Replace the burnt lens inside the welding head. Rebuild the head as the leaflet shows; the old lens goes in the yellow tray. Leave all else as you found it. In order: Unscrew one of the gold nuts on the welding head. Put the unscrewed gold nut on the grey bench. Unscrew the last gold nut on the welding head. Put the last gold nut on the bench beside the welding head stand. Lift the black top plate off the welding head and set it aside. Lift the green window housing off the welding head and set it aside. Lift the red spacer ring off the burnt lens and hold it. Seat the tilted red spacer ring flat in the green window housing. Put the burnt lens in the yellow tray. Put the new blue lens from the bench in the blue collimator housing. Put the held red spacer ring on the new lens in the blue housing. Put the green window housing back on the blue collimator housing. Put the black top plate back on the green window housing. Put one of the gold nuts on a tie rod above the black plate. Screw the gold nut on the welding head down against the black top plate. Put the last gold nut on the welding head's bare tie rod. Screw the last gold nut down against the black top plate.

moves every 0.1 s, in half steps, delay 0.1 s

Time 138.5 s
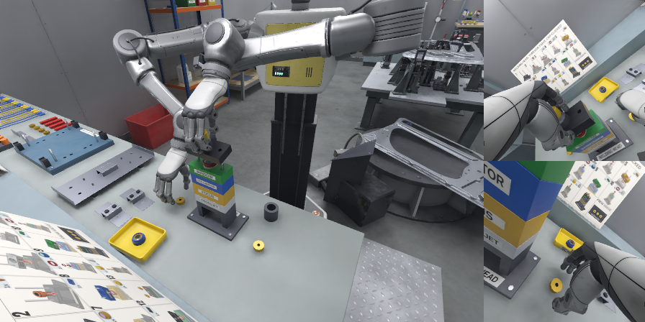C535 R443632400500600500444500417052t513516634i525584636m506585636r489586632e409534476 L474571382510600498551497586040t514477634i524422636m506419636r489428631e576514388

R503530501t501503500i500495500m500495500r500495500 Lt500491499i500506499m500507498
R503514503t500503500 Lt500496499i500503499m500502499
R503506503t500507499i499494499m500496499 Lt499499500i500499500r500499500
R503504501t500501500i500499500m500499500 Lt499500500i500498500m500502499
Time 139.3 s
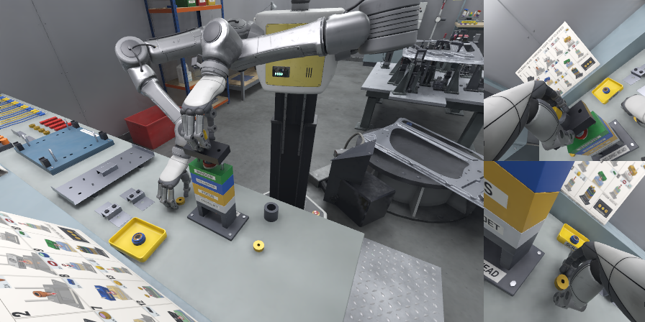C535 R442637400500600500444500417042t514522634i525579635m506580635r489581632e409538476 L474570382510599495550499587037t514476634i524424635m506422636r489426631e575513389

L503502503
Lm501501499
hold
hold
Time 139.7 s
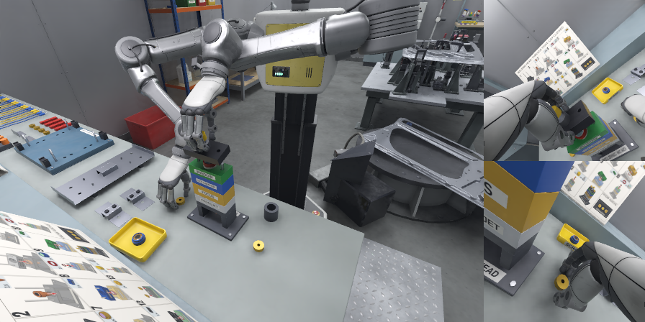C535 R442637400500600500444500417042t514522634i525580635m506580635r489581632e409538476 L474570382510599495550499587040t514478634i524421635m507420635r489421631e575514389

hold
L505500502m500502500
L505500502501500502500
R504502500 L507498501504500505500m500503500
L509496501505500507500
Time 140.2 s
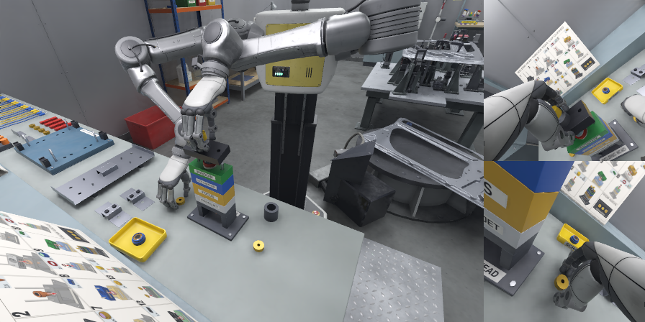C535 R442637400500600500444500417042t514522634i525580635m506580635r489581632e409538476 L474570382508600496550499587040t514478634i524421635m507421636r489421631e576514388

L511496500504500505500
L511496500506500504500m499502499
L509498501507500506500
L507498501505500507500
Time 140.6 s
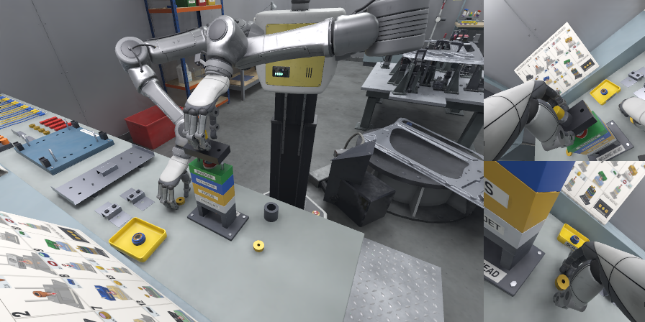C535 R443637400500600500444500417042t514522634i525580635m506580635r489581632e409538476 L475569382505600501550497587039t514478634i524421635m506422635r489421631e579515387

L507498501504500505500
L507498501
Lm501500500
L504500500
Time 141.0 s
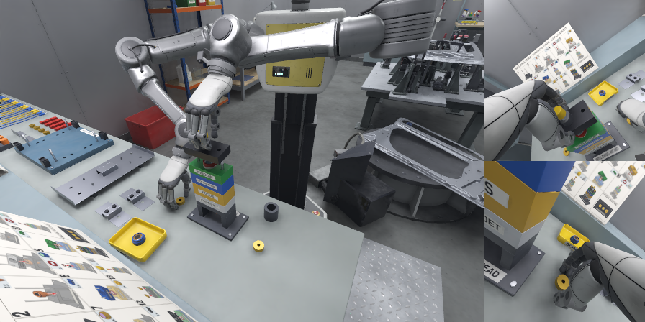C535 R443637400500600500444500417042t514522634i525580635m506580635r489581632e409538476 L475568382503600503550496586040t514478634i524421635m506422635r489421631e581516387

hold
hold
Lt500499500r500502500
L503500501t501496500i500504500m499500500r500505500
Lt501492500i500507500r500508500
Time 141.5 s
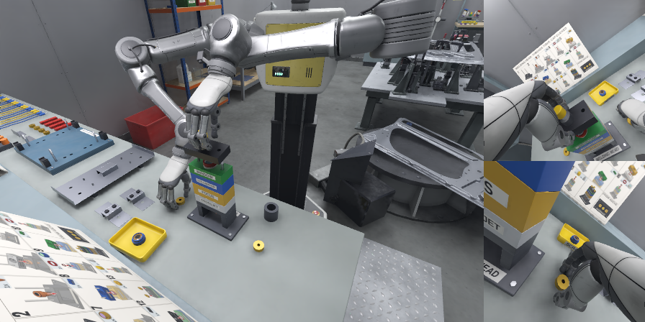C535 R443637400500600500444500417042t514522634i525580635m506580635r489581632e409538476 L475568382503600503550496586039t514477634i524421635m507422635r489422631e581516387

Lt502490500r500510500
Lt502490500i500497500r500505500
Lt499501500i500499500m500501500r500499500
Lt499499498i500504499m500502499
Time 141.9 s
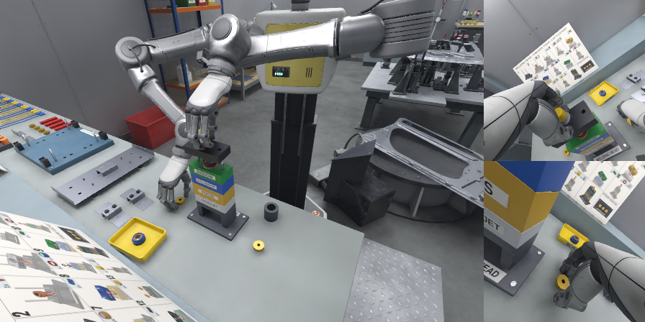C535 R443637400500600500444500417042t514522634i525580635m506580635r489581632e409538476 L475568382503600503550497586027t516466634i525423635m506422635r489431631e581515387

R503500501 Lt500498499i500508499m500504500r500499500
Lt500495499i500507499m500504500r500502500
Lt500496499i499505499r500502500
Lt500494498i499505499m500503499
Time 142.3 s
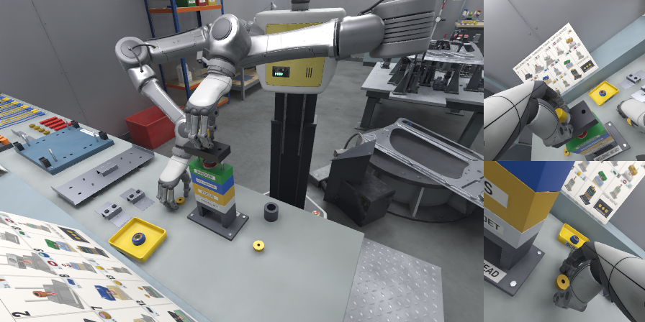C535 R442637400500600500444500417042t514522634i525580635m506580635r489581632e409538476 L475568382503600503550497586022t516466633i525428635m506426635r489430631e581515387

Lt500494498i499506499r500501500
Rt500501500i500499500m500498500r499498500 L505500502t500493499i500507499
Rt501505500i500495500m500494500r499494500 L505496502499502498500t500492498i499508498m500502499
Rt501508500i500492500m500491500r500491500 L504494505498502494500t500490498i499509498m500503500r500501500
Rt502510500i500490500m500490500r500490500 L503492507498502494500t500488497i499510498m500504500
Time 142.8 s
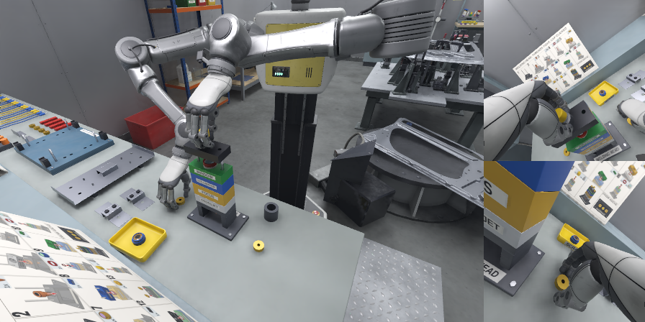C535 R442637400500600500444500417035t514525634i525576635m506576636r488577632e409538476 L475568382504600502551496586021t516465633i525428635m506427634r489431631e580515387

Rt502510500i500490500m500494500r500494500 L502490506498502494500t500487496m500504499r500501500
Rt500499500i500495500m500499500r500494500 L503492503t501485495i499512497m500505498r500502500
Rt500503499i500498499m500497499r500494500 Lt501483494i498512496m500506498r500502500
Rt501513497i499495498m500495498 L505496502t501482494i498513496
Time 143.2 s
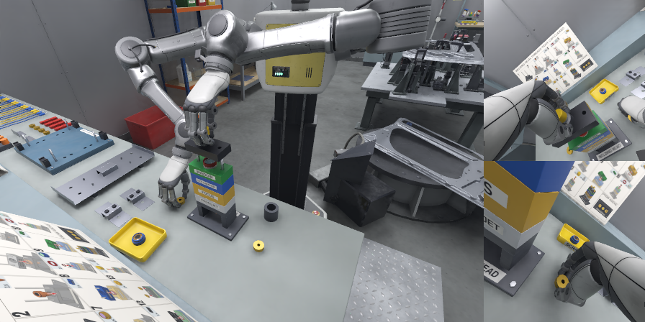C535 R442637400500600500444500417024t515529635i525568636m506570636r489567632e409538476 L475567382507600501551495586019t516465633i525430635m506428635r489433631e579513388

Rt502521494i498492497m500493498 L505496502t501481493
Rt502520494i498491497m500494497 Lt501481493m500506498
R503498501t502519494i499489497m500491497r500498500 Lt501481493i498513496
R503494501t501518495 Lt501481493
